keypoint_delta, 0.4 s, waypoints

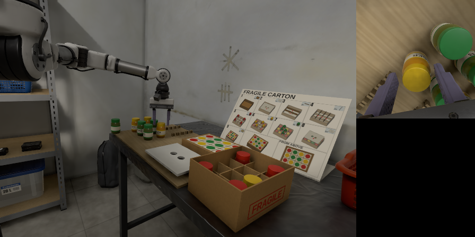R -70 218 846, 0 100 0, -100 0 -6, 54. Base. Camera 302, 1 22 98, 100 -6 0

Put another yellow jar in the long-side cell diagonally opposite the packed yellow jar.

R500499501447499496555499502
